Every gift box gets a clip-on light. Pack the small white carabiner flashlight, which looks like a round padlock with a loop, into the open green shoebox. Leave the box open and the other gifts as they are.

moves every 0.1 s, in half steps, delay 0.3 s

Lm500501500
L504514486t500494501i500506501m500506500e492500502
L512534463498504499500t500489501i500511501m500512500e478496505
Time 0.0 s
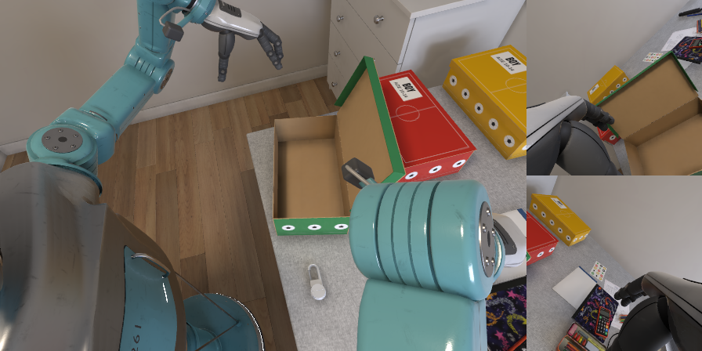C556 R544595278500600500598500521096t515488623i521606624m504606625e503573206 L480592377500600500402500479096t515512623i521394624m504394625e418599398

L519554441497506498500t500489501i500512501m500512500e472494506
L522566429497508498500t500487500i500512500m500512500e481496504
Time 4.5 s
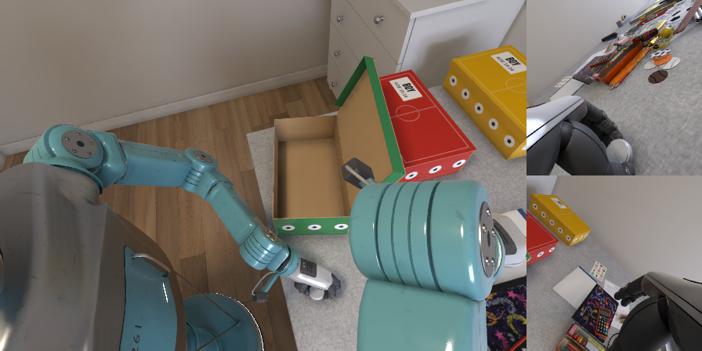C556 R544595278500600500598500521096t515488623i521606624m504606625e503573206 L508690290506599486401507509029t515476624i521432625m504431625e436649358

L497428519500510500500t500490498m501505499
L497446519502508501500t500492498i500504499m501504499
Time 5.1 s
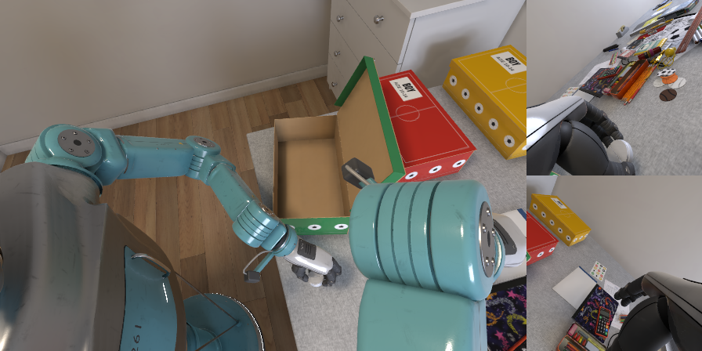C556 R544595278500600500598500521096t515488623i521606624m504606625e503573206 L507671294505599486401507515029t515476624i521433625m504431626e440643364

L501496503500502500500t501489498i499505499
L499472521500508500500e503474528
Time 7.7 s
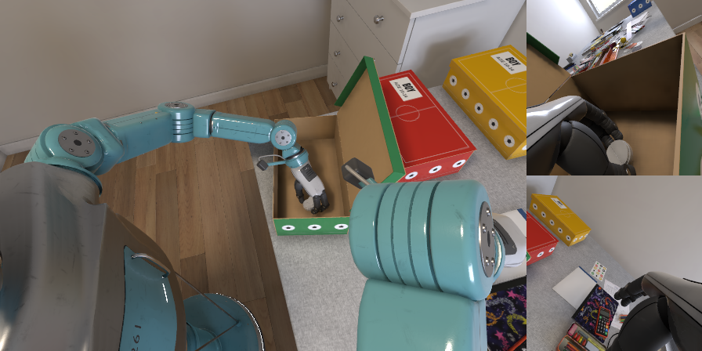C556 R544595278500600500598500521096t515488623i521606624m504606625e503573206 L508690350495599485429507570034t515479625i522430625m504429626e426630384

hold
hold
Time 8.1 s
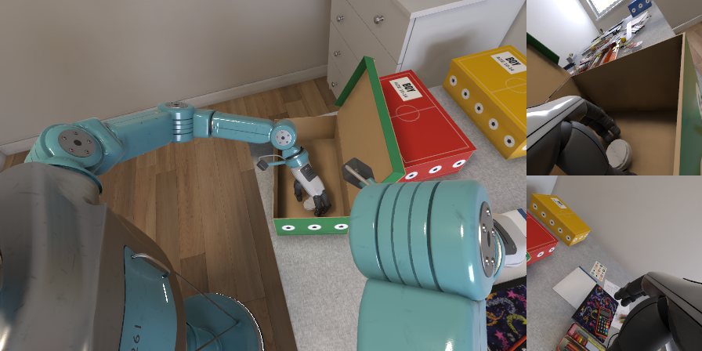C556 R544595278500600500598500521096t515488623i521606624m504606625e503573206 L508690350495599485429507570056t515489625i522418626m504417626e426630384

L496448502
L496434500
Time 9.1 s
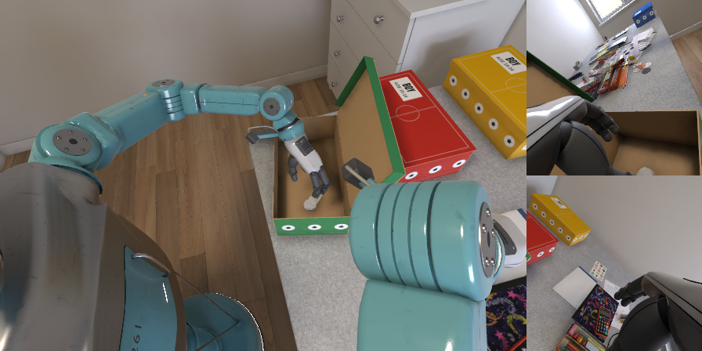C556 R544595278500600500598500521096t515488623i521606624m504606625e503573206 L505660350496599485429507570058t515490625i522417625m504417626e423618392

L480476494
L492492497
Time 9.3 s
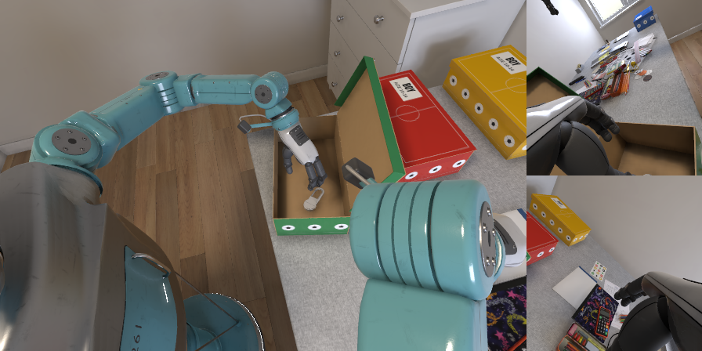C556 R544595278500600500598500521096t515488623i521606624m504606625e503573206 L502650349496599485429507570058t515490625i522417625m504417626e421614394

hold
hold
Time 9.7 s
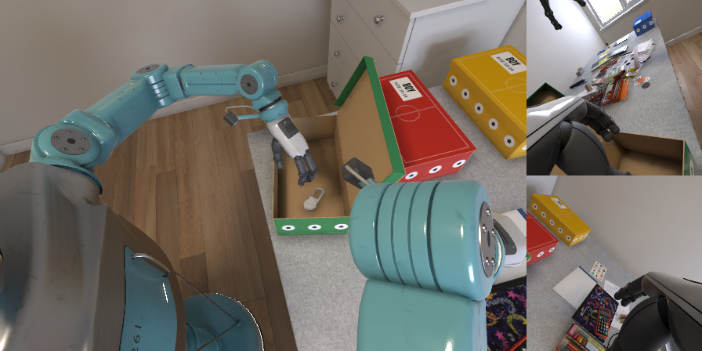C556 R544595278500600500598500521096t515488623i521606624m504606625e503573206 L497644348496599485429507570058t515490625i522417625m504417626e418610396

hold
hold
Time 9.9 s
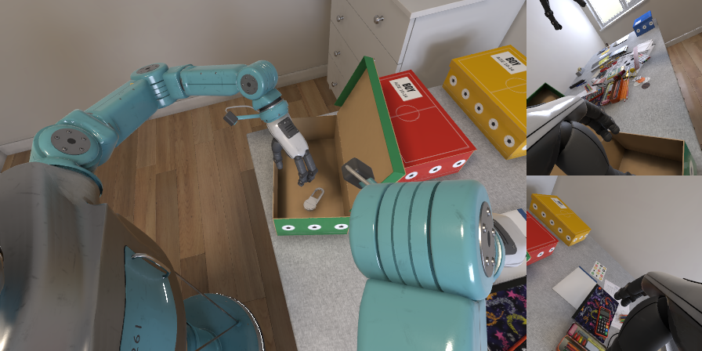C556 R544595278500600500598500521096t515488623i521606624m504606625e503573206 L497644348495599485429507570058t515490625i522417625m504417626e418610396

hold
hold
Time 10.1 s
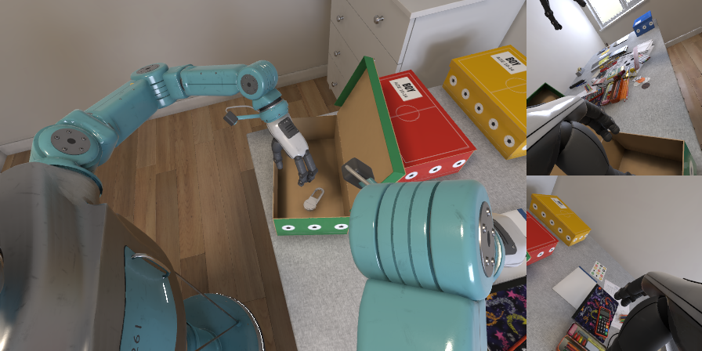C556 R544595278500600500598500521096t515488623i521606624m504606625e503573206 L497644348495599485429507570058t515490625i522417625m504417626e418611396

hold
hold
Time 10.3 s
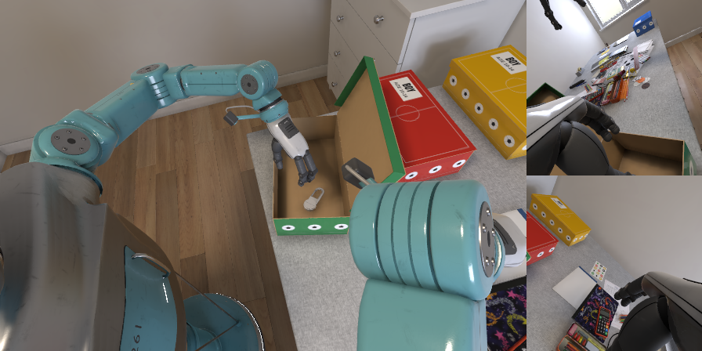C556 R544595278500600500598500521096t515488623i521606624m504606625e503573206 L497644348495599485429507570058t515490625i522417625m504417626e418611396

hold
hold
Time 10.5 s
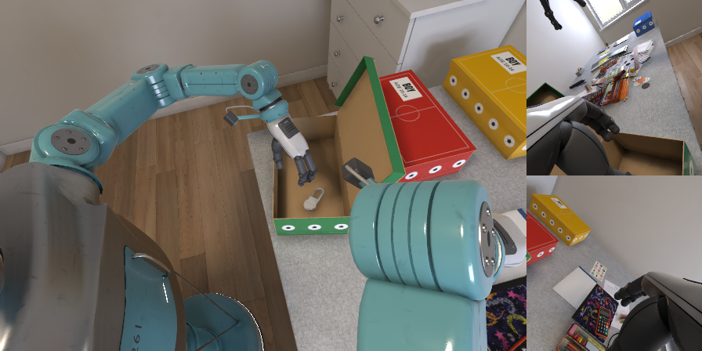C556 R544595278500600500598500521096t515488623i521606624m504606625e503573206 L497644348495599485429507570058t515490625i522417625m504417626e418611396

done
